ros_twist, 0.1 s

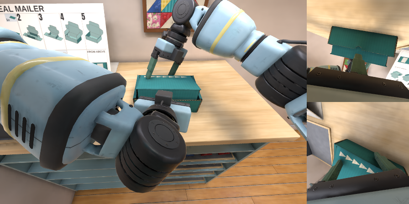R 624 -49 918, -20 38 -90, 43 -79 -43, 97. L 478 -54 941, 88 -25 -40, 27 96 0, 0. Base. Head -3 46. Camera 232 -4 1180, 70 -4 -72, -5 -100 0

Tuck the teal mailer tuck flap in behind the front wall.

right_twist: {linear: {x: -0.001, y: 0.000, z: -0.007}, angular: {x: 0.00, y: 0.00, z: 0.00}}
right_gripper: {position: 0.096}
left_twist: {linear: {x: -0.022, y: 0.009, z: 0.007}, angular: {x: 0.00, y: 0.00, z: 0.00}}
left_gripper: {position: 0.000}
cmd_vel: {linear: {x: 0.000, y: 0.000}, angular: {z: 0.00}}
head: {pan: 0.00, tilt: 0.00}
